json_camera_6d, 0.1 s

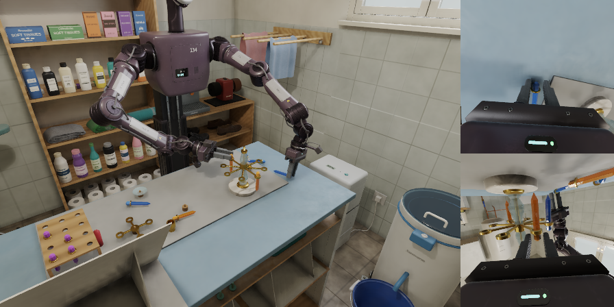R -4 7 1157, 96 20 -20, 27 -46 85, 25. L 269 92 1222, -17 93 34, -62 17 -77, 25. Base. Camera 1521, 1 -87 -49
{"right": {"position": [-0.004, 0.007, 1.157], "rotation": [-0.080, 0.864, 0.496, 0.269, -0.461, 0.846], "gripper": 0.025}, "left": {"position": [0.269, 0.092, 1.222], "rotation": [0.765, 0.339, -0.547, -0.622, 0.168, -0.765], "gripper": 0.025}, "base": [0.000, 0.000, 0.000]}

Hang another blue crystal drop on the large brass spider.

{"right": {"position": [-0.004, 0.007, 1.157], "rotation": [-0.081, 0.865, 0.495, 0.269, -0.459, 0.847], "gripper": 0.025}, "left": {"position": [0.268, 0.095, 1.224], "rotation": [0.765, 0.336, -0.549, -0.622, 0.167, -0.765], "gripper": 0.025}, "base": [0.000, 0.000, 0.000]}
